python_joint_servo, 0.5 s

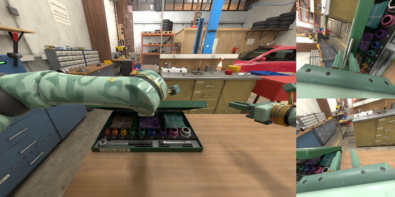R joints 95 90 -76 118 66 -26 -139, 596 -389 217, 93 26 -25, 27 -96 -1, 28. L joints 124 15 -90 110 88 -114 -139, 580 6 248, 86 0 -51, -51 -1 -86, 21. Torso joints 217. Base. Head 0 26. Camera 213 0 432, 90 0 -43, 0 -100 0
right.servo_j([1.652, 1.566, -1.324, 2.059, 1.157, -0.462, -2.425])
right.gripper.move(0.028)
left.servo_j([2.159, 0.266, -1.565, 1.918, 1.539, -1.987, -2.422])
left.gripper.move(0.021)
torso.move(0.217)
base.move(0.000, 0.000, 0.000)
head.move(-0.001, 0.449)

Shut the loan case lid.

right.servo_j([1.652, 1.566, -1.324, 2.058, 1.156, -0.462, -2.423])
left.servo_j([2.128, 0.245, -1.690, 2.092, 1.490, -2.071, -2.161])
left.gripper.move(0.020)
head.move(-0.001, 0.452)
